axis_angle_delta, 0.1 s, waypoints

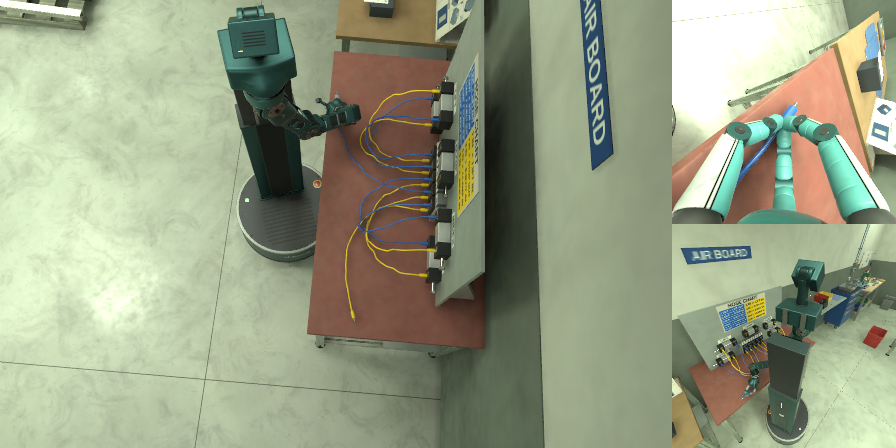R -212 318 23, -75 20 -63, -8 92 39, 1, tips 0 -9 154, 5 3 152, -10 6 153. Base. Camera 973 -48 2122, -29 10 -95, 25 97 3

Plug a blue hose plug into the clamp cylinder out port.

position: 0.0 0.1 0.3; rotation: 0.61 0.79 0.06 0.1; gripper: 0.0; thumb: 0.0 0.9 -0.4; index: -0.7 -0.3 -0.4; middle: 1.0 -0.5 -0.6
base: 0.0 0.0 0.0
